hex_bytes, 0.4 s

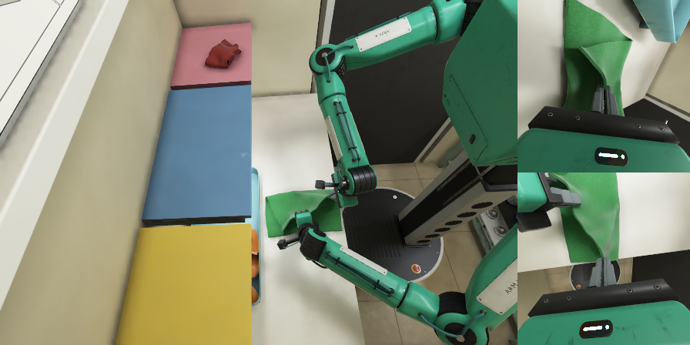R 193 868 399, -14 96 24, -14 -26 95, 3. L 71 959 357, -15 71 69, -12 -71 70, 3. Base. Camera 1027, -7 86 50, 100 8 0

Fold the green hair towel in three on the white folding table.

7A189485B81E7B685DFB1891A537579EB822878FFF800800800
